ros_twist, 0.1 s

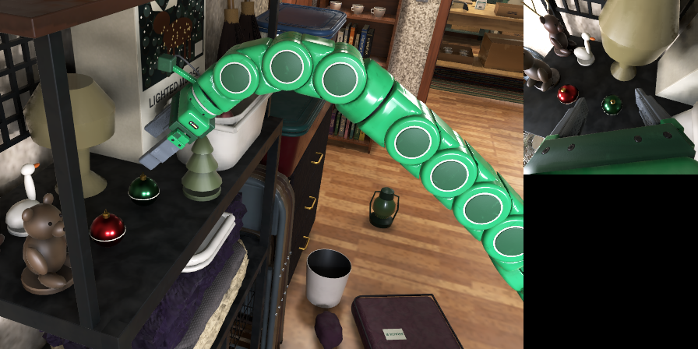R 919 150 1336, 69 17 -70, 40 -90 17, 84. Camera 522 829 1734, 23 -83 -50, -95 -31 7

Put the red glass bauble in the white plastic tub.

twist: {linear: {x: -0.001, y: 0.211, z: -0.087}, angular: {x: 0.08, y: 0.07, z: 0.35}}
gripper: {position: 0.084}
